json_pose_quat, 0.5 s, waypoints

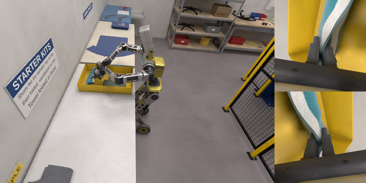R 648 -83 902, 76 -1 -65, 65 0 76, 8. L 649 73 902, 76 0 -65, -65 0 -76, 7. Base. Camera 267 1407 2010, -8 -72 -68, -99 0 11
{"right": {"position": [0.648, -0.083, 0.902], "rotation": [0.299, 0.643, 0.641, 0.293], "gripper": 0.008}, "left": {"position": [0.649, 0.073, 0.902], "rotation": [0.296, -0.641, 0.641, -0.300], "gripper": 0.007}, "base": [0.000, 0.000, 0.000]}

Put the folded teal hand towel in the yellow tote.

{"right": {"position": [0.616, -0.082, 0.864], "rotation": [0.230, 0.670, 0.668, 0.226], "gripper": 0.005}, "left": {"position": [0.616, 0.072, 0.863], "rotation": [0.228, -0.669, 0.670, -0.229], "gripper": 0.004}}
